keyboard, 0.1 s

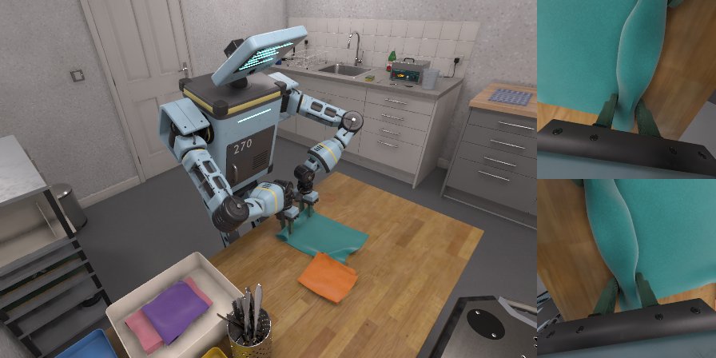R 45 883 960, 9 99 -7, 75 -11 -65, 33. L 140 884 1067, 7 100 -6, -75 9 66, 32. Base. Camera 1651, -2 54 84, 100 4 0

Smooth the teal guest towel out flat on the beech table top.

R> a2 w1 x5 L> a1 w1 x5
